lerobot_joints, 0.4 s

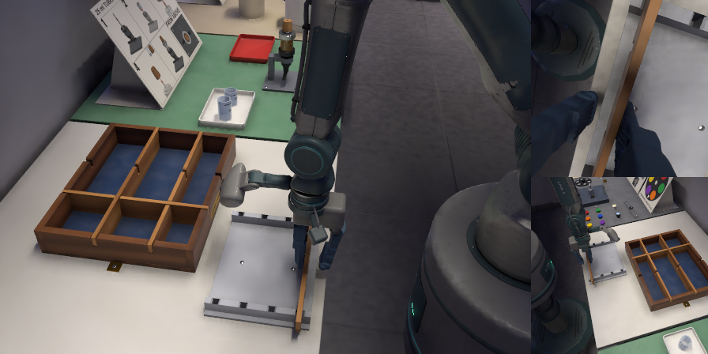R joints -1 35 140 2 5 80, 369 5 885, 0 0 -100, 99 15 0, 26. Torso joints 266. Camera 242 648 1597, 23 -74 -63, -95 -31 1
{"j1.pos": -0.7, "j2.pos": 34.6, "j3.pos": 140.2, "j4.pos": 1.7, "j5.pos": 5.1, "j6.pos": 80.3, "grip.pos": 29, "t1.pos": 265.9}

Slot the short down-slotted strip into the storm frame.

{"j1.pos": -0.8, "j2.pos": 34.6, "j3.pos": 140.2, "j4.pos": 1.7, "j5.pos": 5.1, "j6.pos": 80.5, "grip.pos": 0, "t1.pos": 265.9}
